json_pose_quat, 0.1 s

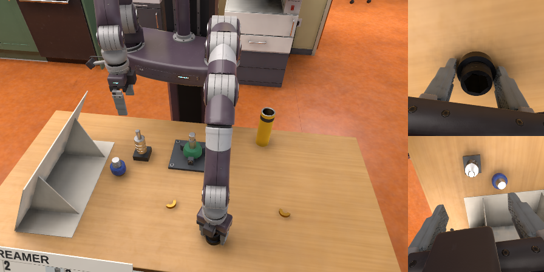R 327 -68 283, 0 0 -100, 97 26 0, 94. L 565 307 19, 0 1 -100, 18 98 1, 58. Base. Camera 978 395 893, -67 -20 -71, -29 96 1
{"right": {"position": [0.327, -0.068, 0.283], "rotation": [0.000, 0.609, 0.793, 0.002], "gripper": 0.094}, "left": {"position": [0.565, 0.307, 0.019], "rotation": [0.001, -0.089, -0.996, -0.003], "gripper": 0.058}, "base": [0.000, 0.000, 0.000]}

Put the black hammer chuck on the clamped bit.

{"left": {"position": [0.565, 0.307, 0.018], "rotation": [-0.002, -0.088, -0.996, -0.004], "gripper": 0.053}}
